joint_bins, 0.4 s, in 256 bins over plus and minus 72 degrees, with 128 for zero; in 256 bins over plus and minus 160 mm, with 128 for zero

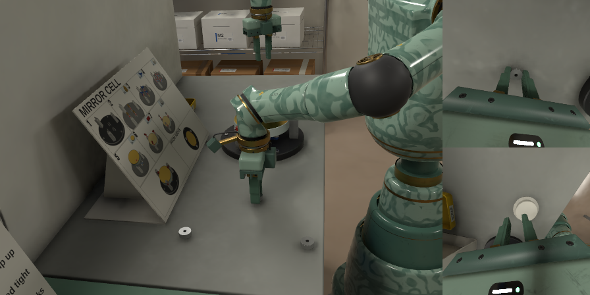R joints 88 74 -82 122 -127 112 86, 383 -336 158, 0 1 -100, -96 -27 0, 24. L joints 89 41 -107 95 106 -82 65, 478 218 17, 0 0 -100, -26 -97 0, 24. Torso joints 369. Base. Camera 553 1042 587, -1 -88 -48, -100 5 -8

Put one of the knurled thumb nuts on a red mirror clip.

128 128 128 128 128 128 128 57 137 124 128 132 136 122 148 0 128 128 128 128
